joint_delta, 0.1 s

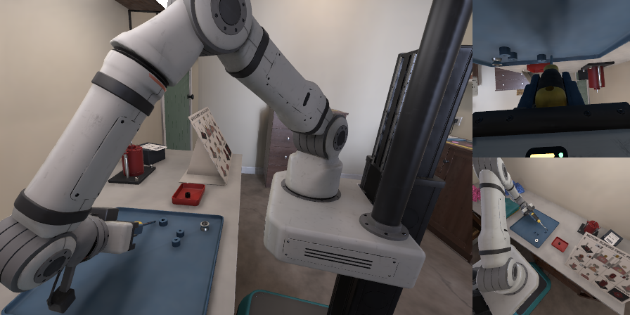R joints -51 55 91 -40 85 -25, 456 269 857, 13 -86 -50, 99 15 0, 32. Torso joints 484. Base. Camera 156 613 1164, 19 -93 -31, -97 -22 6

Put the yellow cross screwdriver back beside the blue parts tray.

R498507497501496503499 B500500500
